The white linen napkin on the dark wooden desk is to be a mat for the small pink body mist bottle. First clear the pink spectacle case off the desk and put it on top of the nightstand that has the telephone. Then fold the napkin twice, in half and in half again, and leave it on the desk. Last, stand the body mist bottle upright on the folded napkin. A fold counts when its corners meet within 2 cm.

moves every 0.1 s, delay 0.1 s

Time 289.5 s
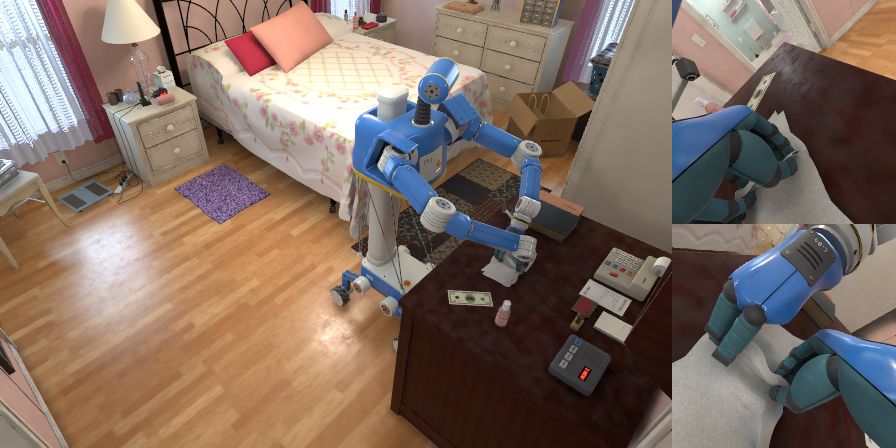C542 R673822547500600500566500575006t515537623i521559624m504558624e583749542 L658822562500600499566500575003t515460622i521443624m504441624e698764657

Ri499492498 Lt500527502i500477502m500481501
Lt500526501i500478501m500481501
Lt500520500i500483500m500487500
Lt500514499i500488499m500491499
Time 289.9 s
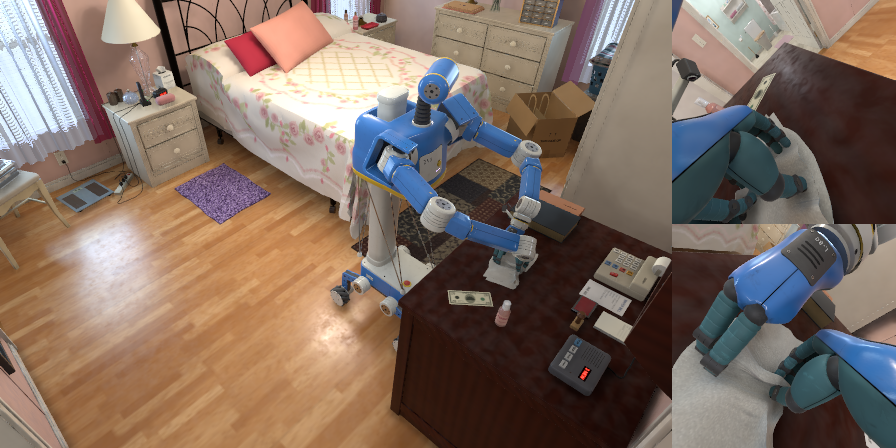C542 R673822547500600500566500575006t515537623i521558625m504558624e583749542 L658822562500600499566501575051t515486624i521421625m504420625e698764657

Rm500497499 Li500492499
Ri500492497 Lt501505499i500496499m500497500
Lt501495500i500503500m500500501
Lt501486500i500510500m500504500
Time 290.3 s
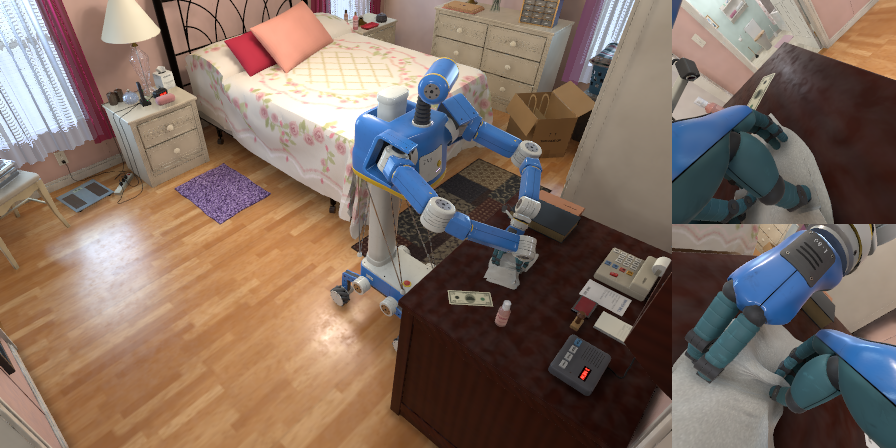C542 R673822547500600500566500575006t515537623i521558625m504558624e583749542 L658822562500600499566500575066t515494623i521412624m504414624e698764657

Lt501480499i500514500m500506500
Lt501483499m500506500
Lt501487499i500508500m500506500
Lt500495500m500505500
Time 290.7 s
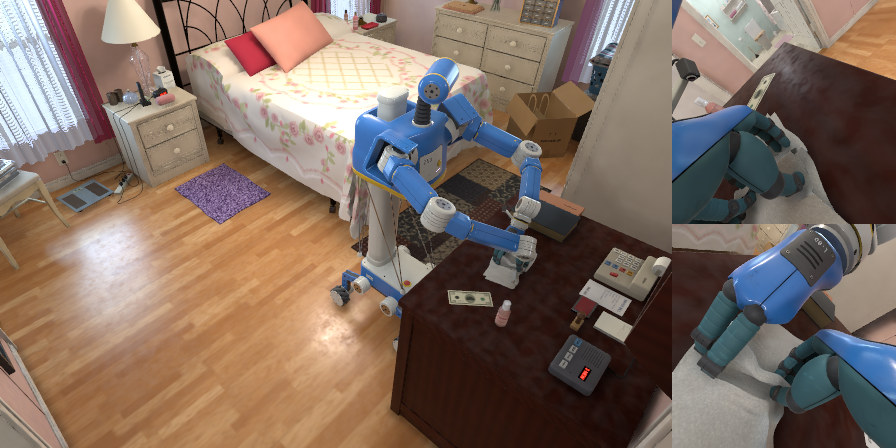C542 R673822547500600500566500575006t514537623i521558624m504558624e583749542 L658822562500600499566500575039t516476623i521424625m504420625e698764657

R499501500 Lt500499500m500505500
Lt499502501
hold
Lt499503501m500502501
hold
